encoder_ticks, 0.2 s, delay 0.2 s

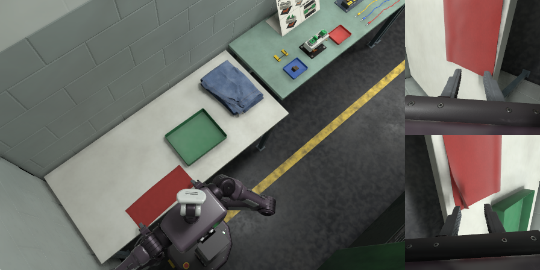R joints -57 29 -29 131 37 -25 -84, 258 -176 59, 68 1 -73, 73 1 68, 40. L joints 6 69 -103 129 70 -36 -51, 251 237 59, 68 0 -73, -73 0 -68, 38. Torso joints 817. Base. Camera -140 115 2206, 27 -24 -93, -64 -77 1
1403,2381,1718,3533,2465,1763,1091,40,2117,2832,873,3512,2845,1634,1470,38,817,0,0,2048

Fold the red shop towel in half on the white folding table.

1391,2398,1700,3559,2497,1752,1074,40,2108,2840,868,3535,2860,1629,1455,40,818,0,0,2048
